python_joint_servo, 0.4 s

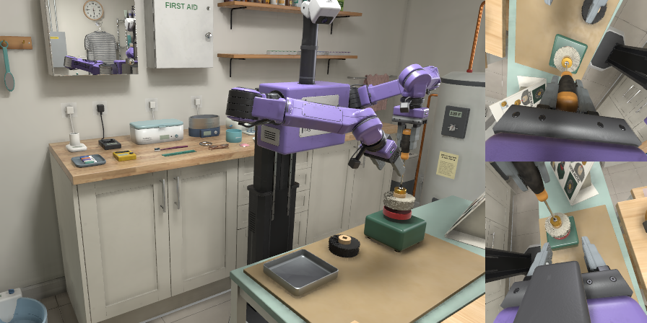R joints 108 51 71 108 -34 -55 -34, 485 -53 308, 2 71 -71, 100 -2 0, 60. L joints 114 32 83 103 -33 -112 -155, 453 72 358, 2 1 -100, -99 -14 -2, 30. Torso joints 806. Base. Camera 1137 -1088 657, -77 56 -29, 58 81 2
right.servo_j([1.892, 0.891, 1.236, 1.892, -0.586, -0.961, -0.595])
right.gripper.move(0.060)
left.servo_j([1.992, 0.554, 1.456, 1.795, -0.580, -1.963, -2.708])
left.gripper.move(0.030)
torso.move(0.806)
base.move(0.000, 0.000, 0.000)

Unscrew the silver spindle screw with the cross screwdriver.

right.servo_j([1.891, 0.888, 1.237, 1.887, -0.584, -0.963, -0.596])
left.servo_j([2.064, 0.538, 1.363, 1.785, -0.562, -1.887, -2.426])
left.gripper.move(0.021)
